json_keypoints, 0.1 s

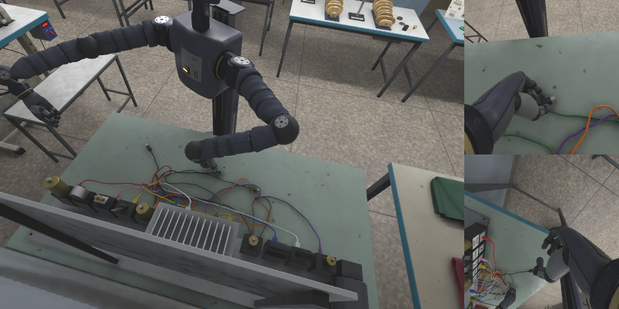R 656 -242 154, -24 91 -34, 9 -33 -94, 10, tips 18 29 107, 18 65 108, 6 43 74, -10 41 66, -22 40 59. L 323 333 20, -4 47 -88, 59 72 36, 8, tips 15 -30 124, 16 -63 126, 7 -43 74, -10 -40 66, -21 -39 60. Base. Camera 684 677 862, -46 -34 -82, -65 76 5
{"right": {"points": [684.5, -351.4, 194.5, 654.9, -237.1, 168.1, 657.6, -247.1, 139.4], "thumb": [17.7, 28.6, 106.6], "index": [17.9, 65.0, 107.9], "middle": [6.0, 43.2, 74.2], "ring": [-10.1, 40.5, 65.8], "little": [-21.7, 39.6, 59.4]}, "left": {"points": [327.6, 276.8, 126.4, 331.2, 343.2, 25.5, 314.7, 322.9, 15.4], "thumb": [15.2, -30.3, 124.1], "index": [15.6, -63.1, 125.6], "middle": [6.5, -43.4, 73.9], "ring": [-9.7, -40.5, 65.8], "little": [-21.1, -39.4, 59.5]}, "base": [0.0, 0.0, 0.000]}

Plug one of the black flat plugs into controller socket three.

{"right": {"points": [684.6, -351.3, 194.5, 654.9, -237.0, 168.1, 657.6, -247.0, 139.4], "thumb": [17.4, 28.3, 106.1], "index": [17.9, 65.6, 107.9], "middle": [5.9, 43.5, 73.9], "ring": [-10.0, 40.5, 65.9], "little": [-21.6, 39.6, 59.5]}, "left": {"points": [328.8, 279.0, 126.0, 331.8, 344.3, 24.4, 315.6, 324.7, 15.0], "thumb": [14.0, -31.1, 124.6], "index": [15.5, -63.4, 125.7], "middle": [6.5, -43.4, 73.7], "ring": [-9.7, -40.5, 65.9], "little": [-21.0, -39.4, 59.6]}}
